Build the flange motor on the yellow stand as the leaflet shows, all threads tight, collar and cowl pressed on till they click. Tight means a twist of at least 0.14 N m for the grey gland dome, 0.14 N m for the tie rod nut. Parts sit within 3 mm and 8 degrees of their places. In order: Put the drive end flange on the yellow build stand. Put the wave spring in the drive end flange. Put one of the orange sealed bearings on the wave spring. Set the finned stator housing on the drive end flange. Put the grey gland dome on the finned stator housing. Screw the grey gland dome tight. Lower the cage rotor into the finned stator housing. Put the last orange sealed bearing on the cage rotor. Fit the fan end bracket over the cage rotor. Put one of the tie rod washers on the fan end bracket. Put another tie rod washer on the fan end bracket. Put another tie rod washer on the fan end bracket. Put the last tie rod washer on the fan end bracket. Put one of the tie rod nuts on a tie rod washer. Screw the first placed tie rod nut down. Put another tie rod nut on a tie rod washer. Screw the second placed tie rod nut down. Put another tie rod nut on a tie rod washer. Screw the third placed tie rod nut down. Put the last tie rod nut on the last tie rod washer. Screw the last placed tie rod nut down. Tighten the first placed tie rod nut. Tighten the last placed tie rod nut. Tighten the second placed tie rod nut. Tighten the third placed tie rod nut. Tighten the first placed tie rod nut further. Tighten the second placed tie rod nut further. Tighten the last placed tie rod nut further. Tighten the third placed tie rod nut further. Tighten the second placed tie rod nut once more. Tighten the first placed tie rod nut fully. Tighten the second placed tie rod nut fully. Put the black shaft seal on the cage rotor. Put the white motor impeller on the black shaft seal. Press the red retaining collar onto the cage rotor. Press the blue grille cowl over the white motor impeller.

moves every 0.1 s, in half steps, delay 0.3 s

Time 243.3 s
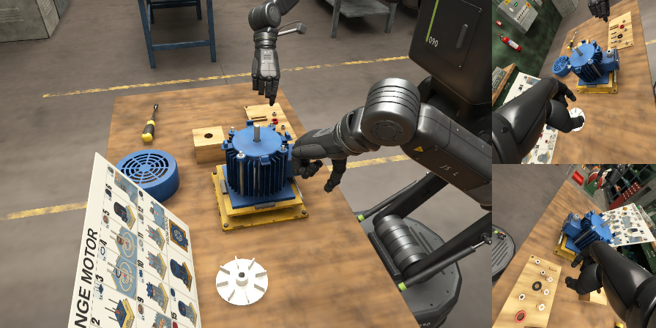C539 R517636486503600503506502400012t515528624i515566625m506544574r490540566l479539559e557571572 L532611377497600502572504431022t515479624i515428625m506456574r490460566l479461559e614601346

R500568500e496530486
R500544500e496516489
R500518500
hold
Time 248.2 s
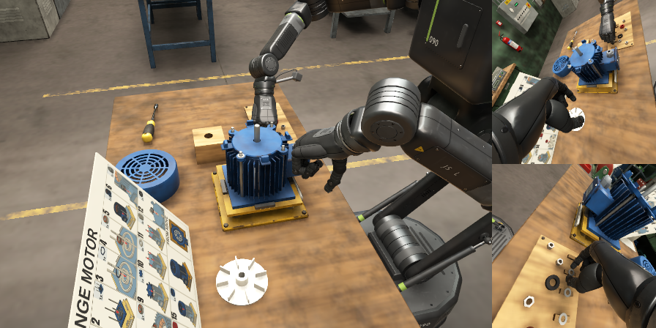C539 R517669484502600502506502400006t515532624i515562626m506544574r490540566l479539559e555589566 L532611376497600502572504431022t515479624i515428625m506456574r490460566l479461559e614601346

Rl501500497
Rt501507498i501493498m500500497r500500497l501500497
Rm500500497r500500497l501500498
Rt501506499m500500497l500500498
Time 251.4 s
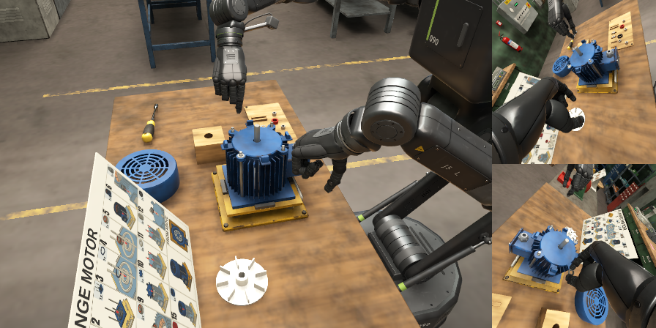C539 R493616443503600503506503400003t516533624i516559626m506544567r490542559l479540554e541566524 L532611376497600502572504431022t515479624i515428625m506456574r490460566l479461559e614600346

R501526502t500503499i500496499m500500502l501500501
Rr500499502l501500502
Rt500502500i501497499m500500502
Rm500500502r500499502
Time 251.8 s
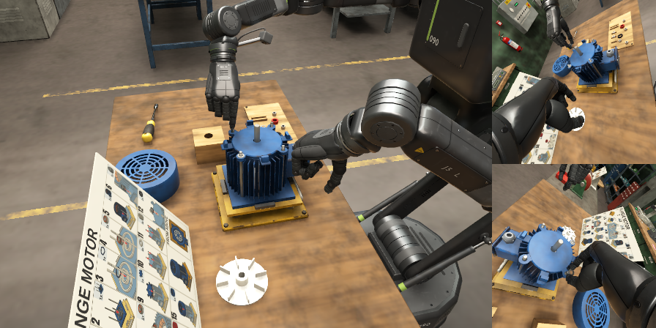C539 R490623438503600503506503400004t516533624i515559626m506544568r490542560l478540555e541570517 L532611376497600502572504431022t515479624i515428625m506456574r490460566l479461559e614600346

Rm500500502l500499501
Rt500502499m500500502r500500502l500499501
hold
R502498503m500500501l500500501
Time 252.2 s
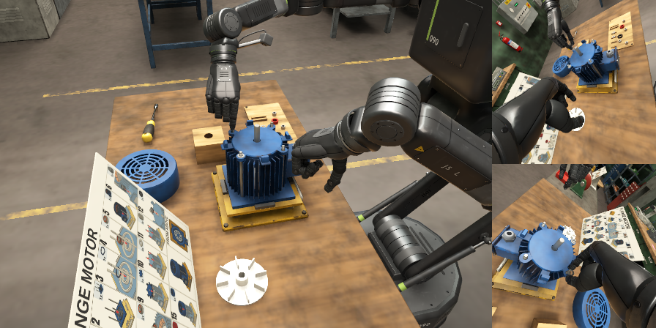C539 R490623438502600503506503400004t515532625i516559626m507544570r491540562l479540556e541570517 L532611376497600502572504431022t515479624i515428625m506456574r490460566l479461559e614600346

Rt500503499
R503498505t500507498i500495498
Rt501508498m500500498r499500498l500501498
Ri500494498m500500497r499500497
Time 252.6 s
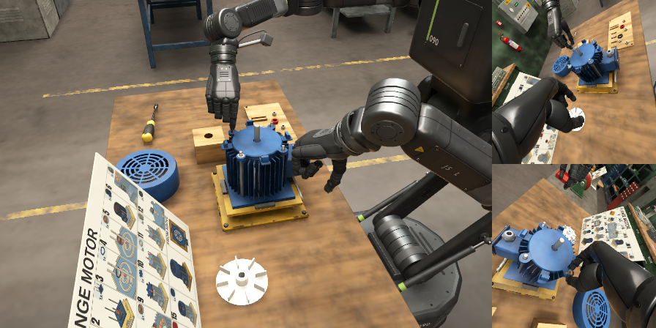C539 R490623438502600503506503400004t515532624i516559626m507544572r491541564l479539558e541570517 L532611376497600502572504431022t515479624i515428625m506456574r490460566l479461559e614600346

Rm500500497l500500498
Rt501506499m500500497r500501498l500500498
Ri501493498m500500497r500501498
hold
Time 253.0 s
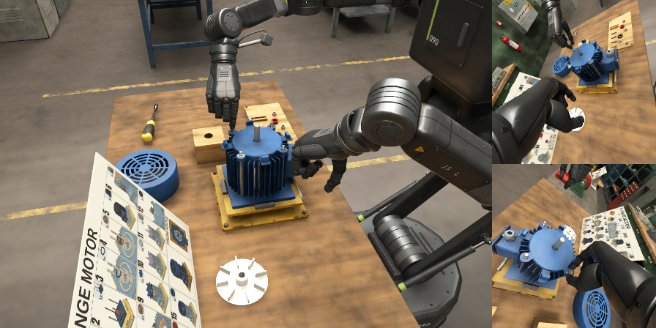C539 R490623438502600503506503400003t515533624i516559626m507544570r490541562l478540556e541570518 L532611376497600502572504431022t515479624i515428625m506456574r490460566l479461559e614600346

hold
hold
R502504499i501495498
R502510496i501495499
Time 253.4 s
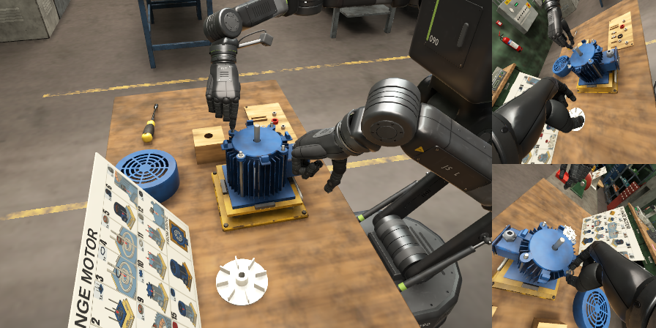C539 R490623438502600503506503400003t515533625i516558626m507544567r490541560l478540554e541570518 L532611376497600502572504431022t515479624i515428625m506456574r490460566l479461559e614600346

Rt501506498
R503500501t501507498
Rt501505498
Rt500504499m500500501
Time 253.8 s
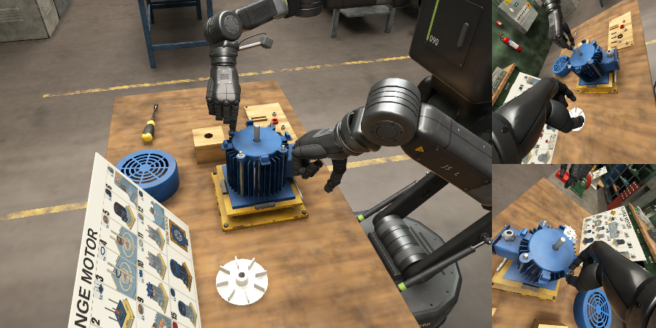C539 R491624438503600503506503400003t515533625i516559626m507544567r490541560l478540554e541571517 L532611376497600502572504431022t515479624i515428625m506456574r490460566l479461559e614600346

Rt500503499i500495498r500500501l501500501
Rm500500502
Rt501505499
Rt501507498i501494498
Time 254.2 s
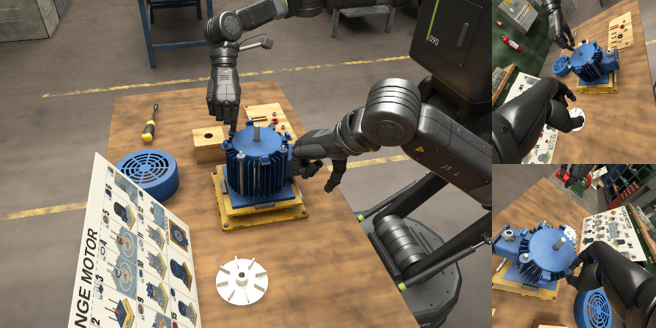C539 R491624438502600503506503400003t515533624i516559626m507544567r490541560l478540554e541571517 L532611376497600502572504431022t515479624i515428625m506456574r490460566l479461559e614600346

Rm500500499r500500499l500500499
R503498501
Rm500500498
Rr500501499
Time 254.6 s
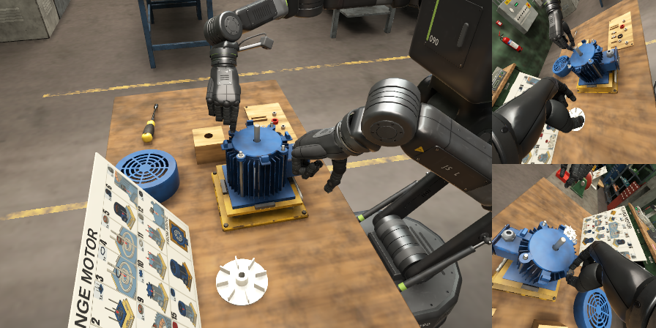C539 R491624438502600503506503400003t515533624i516559626m507544568r490541561l479540555e541571517 L532611376497600502572504431022t515479624i515428625m506456574r490460566l479461559e614600346

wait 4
Rt500503499i500497499
Rt500500501i500499500
Rt500499500i500501500
Rt500499500i500502500
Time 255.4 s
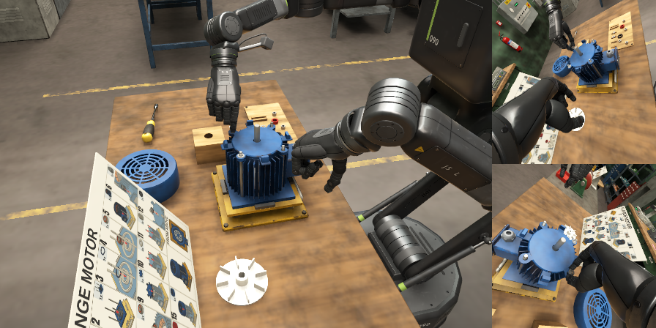C539 R491625437502600503506503400003t515533624i516559626m507544566r490542559l478540554e541571517 L532611376497600502572504431022t515479624i515428625m506456574r490460566l479461559e614600346

Rt500498499i500503499
Rt500497500i499503500
Rt500497500i499504500m500500501r500500501l500500501
Rm500499503r500498503l500500502
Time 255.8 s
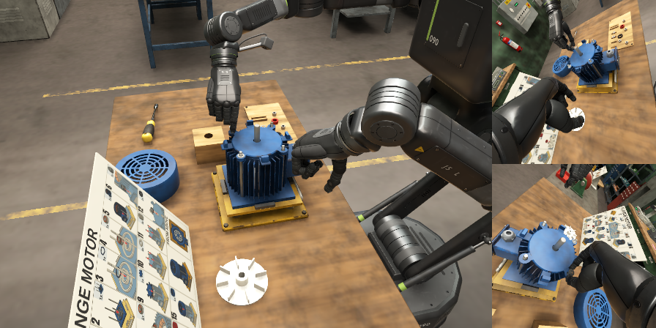C539 R491625437502600503506503400006t515532624i516561626m507544566r490542559l478540554e541571517 L532611376497600502572504431022t515479624i515428625m506456574r490460566l479461559e614600346

Rm500500505r500499504l500500503
Ri500501500m499500505r500499504
Rm499500504r500499503
Rr500500502l500500502
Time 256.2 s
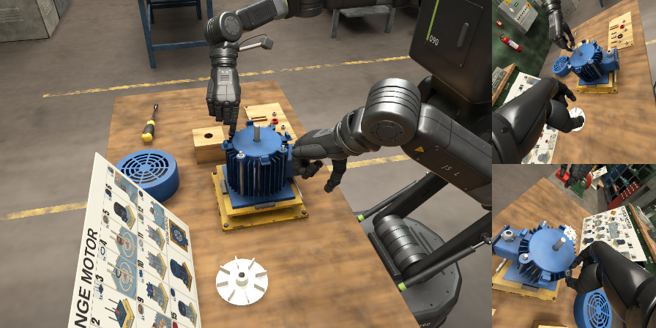C539 R491625437502600503506503400010t515529624i515565625m507543568r490541561l478540555e541571517 L532611376497600502572504431022t515479624i515428625m506456574r490460566l479461559e614600346

Rm500500502r500500502
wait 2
R503476505l501499501
R504456511
R514446536e496466546
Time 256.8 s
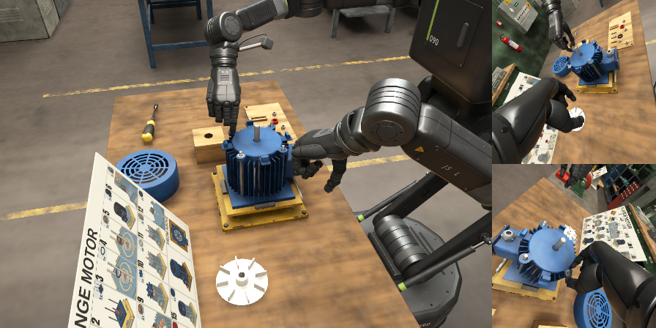C539 R491625437502600503506503400011t515528624i515566626m506543574r490540566l478540559e541571517 L532611376497600502572504431022t515479624i515428625m506456574r490460566l479461559e614600346

R526460561e499470579
R532488581e502488596
R537522585e510508598
R540554590e518524600
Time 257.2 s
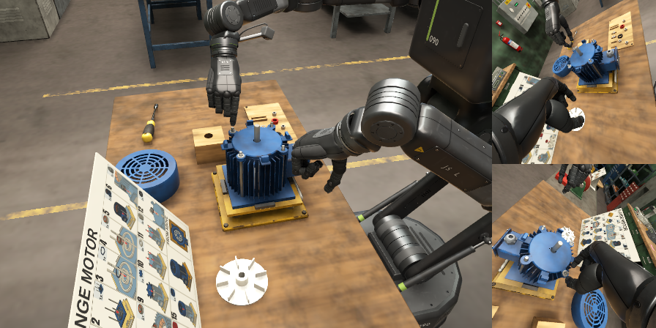C539 R492617441502600503506503400011t515528624i515565626m506543574r490540566l479539560e541565526 L532611376497600503572504431022t515479624i515428625m506456574r490460566l479461559e614601346

R540568594t500499500e524530597
R546578600e532534599
R549574601e540532597
R545566594e538528582
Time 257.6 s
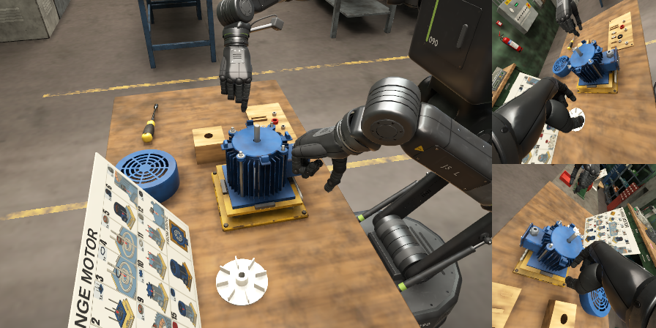C539 R498621456502600503506503400011t515528624i515565626m506543574r490540566l479539560e543567542 L532611377497600502572504431022t515479624i515428625m506456574r490460566l479461559e614600346

R537560585i500501500
R531560574
R527558567
R528566560
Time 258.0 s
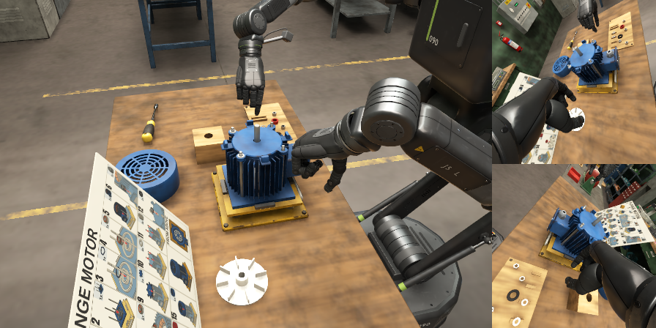C539 R507636476502600503506503400012t515528624i515565626m506543574r490540566l479539560e550573561 L532611377497600502572504431022t515479624i515428625m506456574r490460566l479461559e614600346

R524568551
R518564531e514522513
R508550514
R504528502
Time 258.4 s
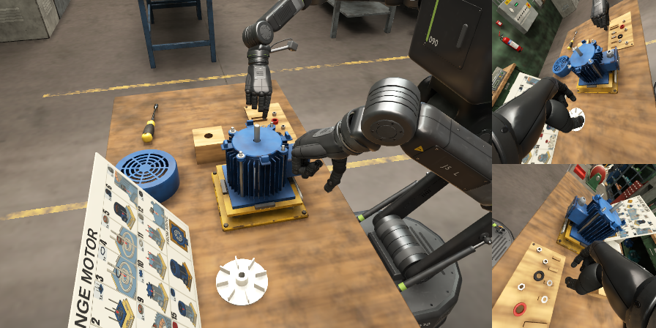C539 R513649491502600503506503400012t515528624i515566626m506543574r490540566l479539560e557579572 L532611377497600502572504431022t515479624i515428625m506456574r490460566l479461559e614601346

hold
hold
hold
hold
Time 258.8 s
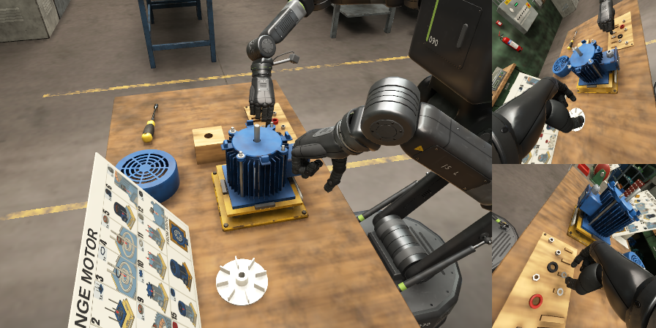C539 R515660495503600503506503400012t515528624i515566626m506543574r490540566l479539560e559583573 L532611377497600502572504431022t515479624i515428625m506456574r490460566l479461559e614601346

R502498499
R501498497
hold
hold
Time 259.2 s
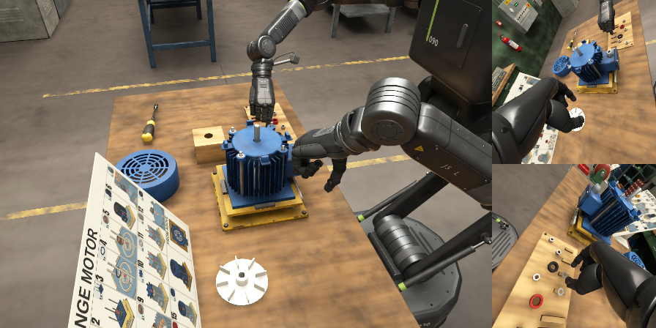C539 R515660495502600503506503400012t515528624i515566626m506543574r490540566l479539560e559583573 L532611377497600502572504431022t515479624i515428625m506456574r490460566l479461559e614601346

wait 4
R500512500
R498526501
R499536503
R499536503
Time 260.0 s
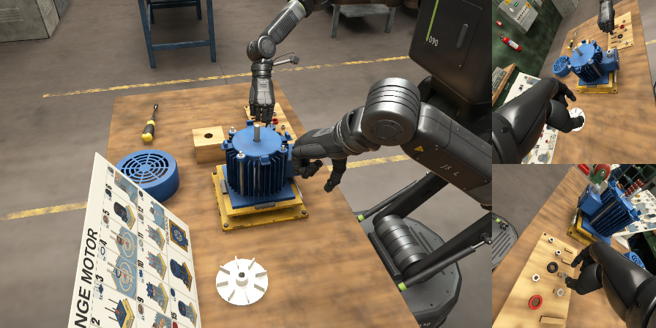C539 R515661494502600503506503400012t515528624i515566626m506543574r490540566l479539560e559584573 L532611377497600502572504431022t515479624i515428625m506456574r490460566l479461559e614601346

R500530500
R500520500
R500510500
hold
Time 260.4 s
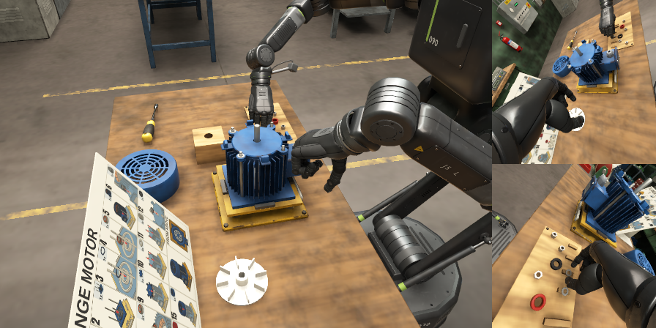C539 R515668495503600503506503400012t515528624i515566626m506543574r490540566l479539560e559588571 L532611377497600502572504431022t515479624i515428625m506456574r490460566l479461559e614601346

R503500501
hold
hold
hold
Ri499501500
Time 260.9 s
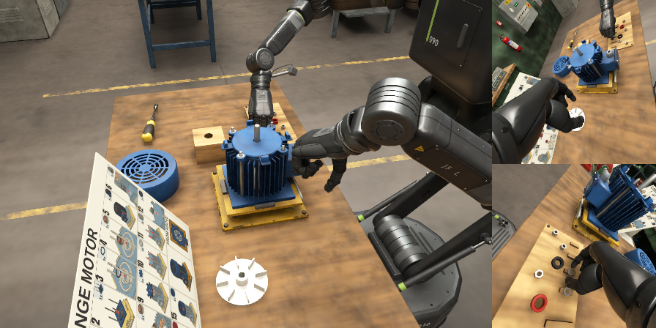C539 R514670494502600503506502400012t515528624i515566625m506543574r490540566l479539560e559589570 L532611377497600502572504431022t515479624i515428625m506456574r490460566l479461559e614601346

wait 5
Rt500505500i500496500
hold
Ri500495500
Rt500504500i501494500
Rt500501499i500497499
Rt500505499i501493498m500500498r500500497l500500498
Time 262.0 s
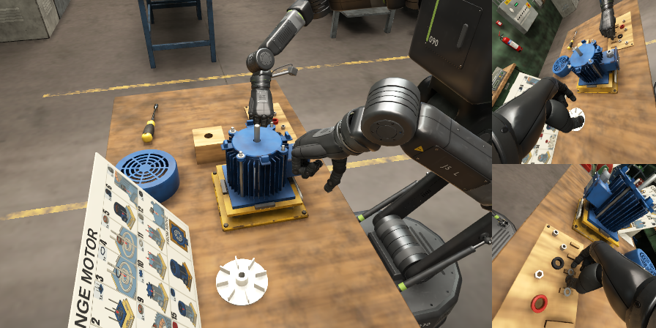C539 R515670494502600503506502400008t515531624i515565626m506543574r490540566l479539560e559589571 L532611377497600502572504431022t515479624i515428625m506456574r490460566l479461559e614601346

Rt501506499m500500497
Rm500500497r500500497l501500497
Rt501505499m500500497r500500497
R503492501m500500497r500500497l501501498
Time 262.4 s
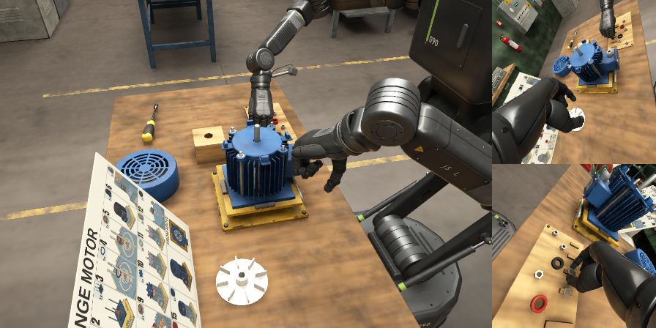C539 R515670494502600503506502400003t515533624i516560625m506544573r490540565l479539559e559589571 L532611377497600502572504431022t515479624i515428625m506456574r490460566l479461559e614601346

R503480501m500500497l500501498
R503470501m500500497r500501498
R501468502e499480505
R501476502m500500498r500501498l500501499
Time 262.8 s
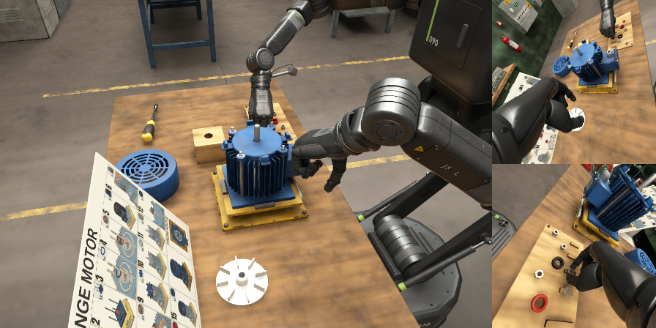C539 R515669494502600503506503400003t515534624i516560625m506544570r490540562l479539556e559588571 L532611377497600502572504431022t515479624i515428625m506456574r490460566l479461559e614601346

hold
hold
R500496500
hold
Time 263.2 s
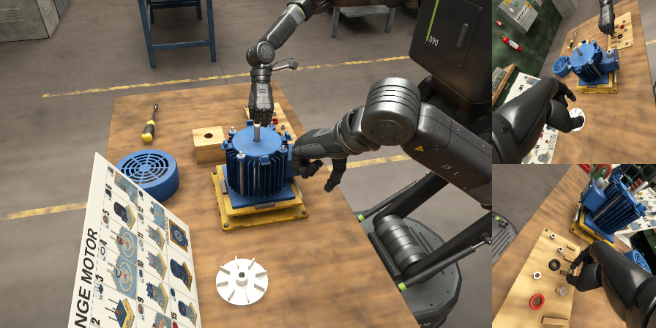C539 R515664495502600503506503400003t515534624i516560625m506544567r490541560l479540554e559585572 L532611377497600502572504431022t515479624i515428625m506456574r490460566l479461559e614601346

R500486500
R503468501
R502436499
R502404499
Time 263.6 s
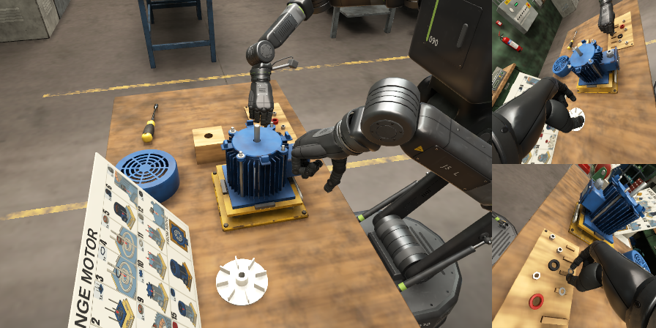C539 R515664495502600503506503400003t515534624i516560625m506544566r490541559l479541554e559585572 L532611377497600502572504431022t515479624i515428625m506456574r490460566l479461559e614601346

R502382487e499446510
R504372467e489440497
R505380440
R506404411
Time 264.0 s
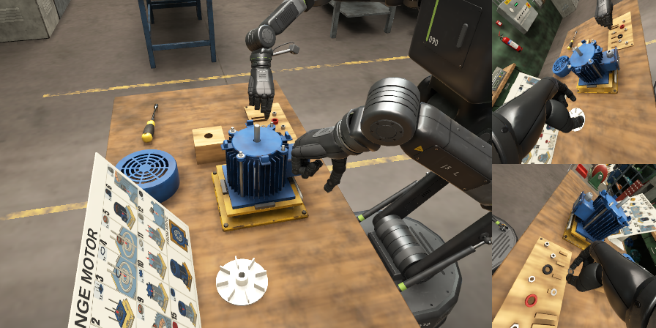C539 R515646494502600503506503400003t515534624i516560625m506544566r490541559l479541554e560577575 L532611377497600502572504431022t515479624i515428625m506456574r490460566l479461559e614601346

R505428389
R505452380e451472415
R504466375e452474405
R511468371e457474398
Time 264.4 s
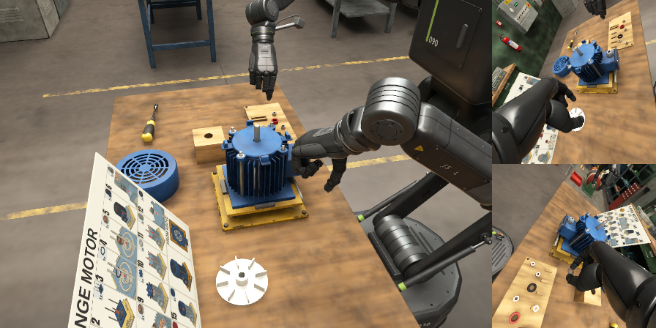C539 R515626477502600503506503400003t515534624i516560625m506544566r490541559l479541554e553568567 L532611377497600502572504431022t515479624i515428625m506456574r490460566l479461559e614601346

R516474375e464482398
R516470383e473482400
R514480400e480490410
R509482416e488490424
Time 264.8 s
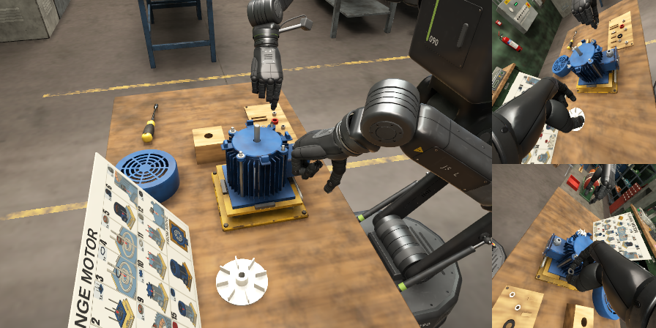C539 R517619451503600503506503400003t515534624i516560625m506544566r490541559l479541554e544563546 L532611376497600502572504431022t515479624i515428625m506456574r490460566l479461559e614600346

R506486430
R505492433
R505500433
R508510433
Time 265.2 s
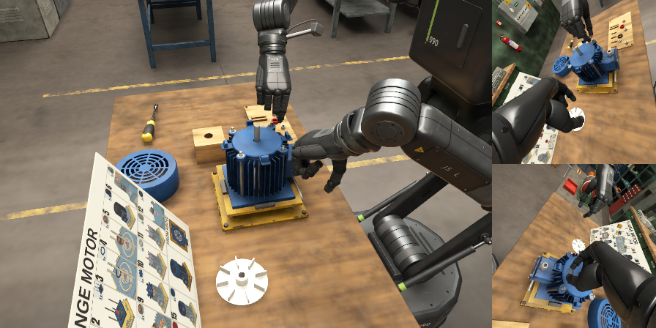C539 R519616432503600503506503400003t515534624i516560625m506544566r490541559l479541554e541561530 L532611376497600502572504431022t515479624i515428625m506456574r490460566l479461559e614601346

R508522449
R504534475
R500532496e500514488
hold
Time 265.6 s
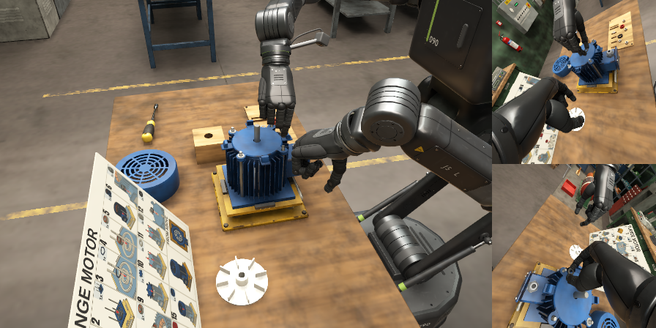C539 R520618418503600503506503400003t515534624i516560625m506544566r490541559l479541554e541563517 L532611376497600502572504431022t515479624i515428625m506456574r490460566l479461559e614601346

Rt500506498i500496499
hold
hold
hold
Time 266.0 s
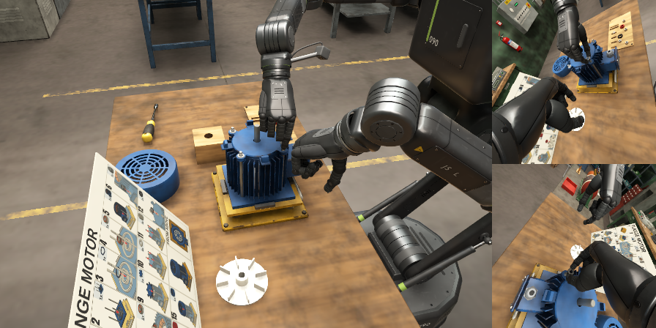C539 R520622418503600503506503400003t515534624i516560625m506544566r490541559l479541554e541565515 L532611377497600502572504431022t515479624i515428625m506456574r490460566l479461559e614601346

hold
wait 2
R502498503
hold
R502498503
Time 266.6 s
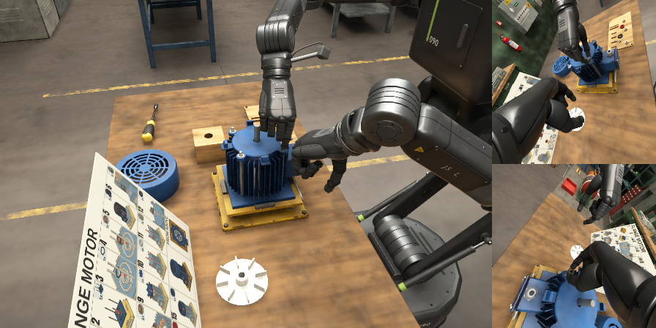C539 R520622418502600503506503400002t515535624i515561625m506544566r490541559l479541554e541565516 L532611376497600502572504431022t515479624i515428625m506456574r490460566l479461559e614601346

hold
R502498503
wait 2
R502506503
R503512505
R503510505
hold
R502498503
